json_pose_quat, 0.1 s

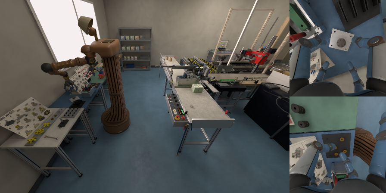R 409 -391 198, 0 0 -100, -66 75 0, 26, tips 0 -23 179, 146 0 158, 0 22 178, -146 0 158. L 562 152 168, 0 1 -100, -27 96 1, 113, tips 0 73 179, 61 0 179, 0 -60 179, -62 0 179. Base. Camera -602 1650 1101, -1 -82 -58, -100 1 0
{"right": {"position": [0.409, -0.391, 0.198], "rotation": [0.001, 0.350, -0.937, -0.001], "gripper": 0.026, "thumb": [0.000, -0.023, 0.179], "index": [0.146, 0.000, 0.158], "middle": [0.000, 0.022, 0.178], "ring": [-0.146, 0.000, 0.158]}, "left": {"position": [0.562, 0.152, 0.168], "rotation": [0.000, -0.138, 0.990, 0.003], "gripper": 0.113, "thumb": [0.000, 0.073, 0.179], "index": [0.061, 0.000, 0.179], "middle": [0.000, -0.060, 0.179], "ring": [-0.062, 0.000, 0.179]}, "base": [0.000, 0.000, 0.000]}

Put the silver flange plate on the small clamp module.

{"right": {"index": [0.145, 0.000, 0.158], "ring": [-0.145, 0.000, 0.158]}, "left": {"position": [0.570, 0.161, 0.146], "rotation": [0.002, -0.139, 0.990, 0.002], "gripper": 0.092, "thumb": [0.000, 0.061, 0.179], "index": [0.049, 0.000, 0.179], "middle": [0.000, -0.048, 0.179], "ring": [-0.050, 0.000, 0.179]}}
